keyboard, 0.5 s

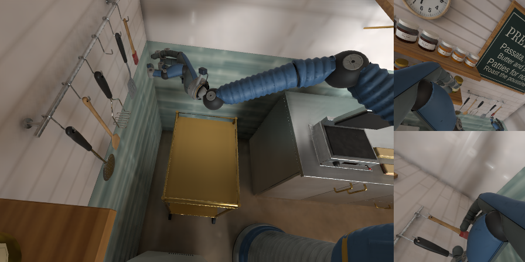R -152 519 619, -99 2 12, 12 11 99, 25, tips 30 39 176, 30 111 178, 10 70 120, -19 64 106. L 179 -36 -231, -4 53 85, 100 -5 7, 154, tips 26 17 196, 37 -167 199, 7 -168 200, -22 -169 194. Camera 1974, 7 86 50, 100 -8 0

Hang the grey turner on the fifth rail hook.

R> d37 s4 x1 L> a1
